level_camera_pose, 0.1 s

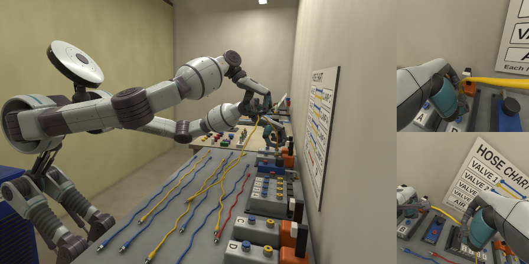R 253 159 1015, 7 100 -3, 92 -7 -39, 0, tips 24 47 134, 28 66 136, 9 56 78. L 391 336 1152, 11 92 -38, -96 0 -28, 0, tips 25 -42 133, 27 -69 136, 9 -56 79. Base. Camera 433, 0 22 98, 100 -1 0
R563540504507600497592493461000t500500500i500500500m500500500 L598584538511592462404500472000t500500500i500500500m500500500 B500500500

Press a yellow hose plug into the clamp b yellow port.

R565541503507600497592492461000t501509496i501491495 L598586538512592462404501472000t501490495i502509495
